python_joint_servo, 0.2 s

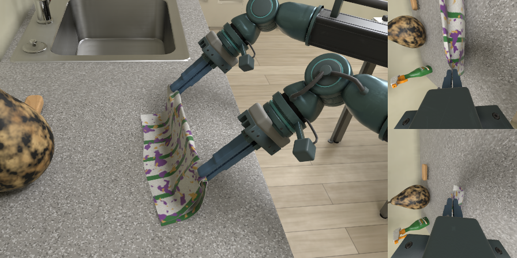R joints -7 143 154 36 -59 35, 851 50 86, 45 57 -69, -43 -54 -72, 3. L joints -11 30 75 -43 -70 -19, 655 208 87, 46 57 -69, -43 -54 -73, 2. Torso joints 672. Camera 457 548 515, 43 -63 -65, -79 -61 6
right.servo_j([-0.122, 0.143, 0.154, 0.635, -1.028, 0.607])
right.gripper.move(0.003)
left.servo_j([-0.193, 0.030, 0.075, -0.753, -1.224, -0.340])
left.gripper.move(0.002)
torso.move(0.672)

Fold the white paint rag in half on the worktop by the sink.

right.servo_j([-0.123, 0.144, 0.155, 0.498, -1.118, 0.672])
right.gripper.move(0.000)
left.servo_j([-0.193, 0.031, 0.075, -0.607, -1.278, -0.389])
left.gripper.move(0.000)
